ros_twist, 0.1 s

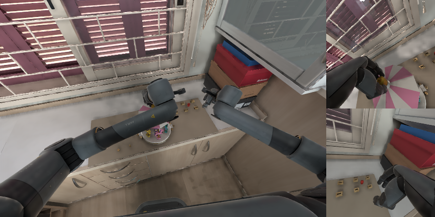R 582 -297 185, 17 26 -95, 84 -54 0, 34, tips 16 22 124, 26 72 125, 6 72 124, -13 40 66. L 536 -15 245, 0 0 -100, -94 -35 0, 21, tips 17 -29 123, 25 -66 125, 6 -65 124, -14 -43 57. Base. Camera 126 -9 730, 63 -7 -78, -12 -99 0

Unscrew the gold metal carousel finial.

right_twist: {linear: {x: 0.000, y: 0.000, z: 0.000}, angular: {x: 0.00, y: 0.00, z: 0.00}}
right_gripper: {position: 0.034}
right_thumb: {thumb_x: 0.000, thumb_y: 0.000, thumb_z: 0.000}
right_index: {index_x: 0.000, index_y: 0.000, index_z: 0.000}
right_middle: {middle_x: 0.000, middle_y: 0.000, middle_z: 0.000}
right_ring: {ring_x: 0.000, ring_y: 0.000, ring_z: 0.000}
left_twist: {linear: {x: -0.003, y: 0.005, z: -0.004}, angular: {x: 0.02, y: 0.01, z: -1.83}}
left_gripper: {position: 0.023}
left_thumb: {thumb_x: 0.000, thumb_y: 0.000, thumb_z: 0.000}
left_index: {index_x: 0.000, index_y: -0.009, index_z: 0.000}
left_middle: {middle_x: 0.000, middle_y: -0.010, middle_z: 0.000}
left_ring: {ring_x: 0.000, ring_y: 0.000, ring_z: 0.000}
cmd_vel: {linear: {x: 0.000, y: 0.000}, angular: {z: 0.00}}
